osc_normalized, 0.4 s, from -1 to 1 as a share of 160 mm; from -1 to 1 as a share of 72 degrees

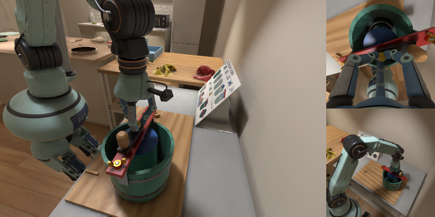R 416 -270 1030, 0 0 -100, -86 -51 0, 13, tips 0 -13 145, 14 8 146, -12 6 145. Base. Camera 496 -586 1295, -3 83 -56, 100 6 4

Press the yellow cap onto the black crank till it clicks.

[-0.001, 0.003, -0.015, 0.000, 0.000, 0.000, 0.99, 0.000, -0.074, 0.037, 0.094, 0.055, 0.058, -0.093, 0.051, 0.052, 0.000, 0.000, 0.000]
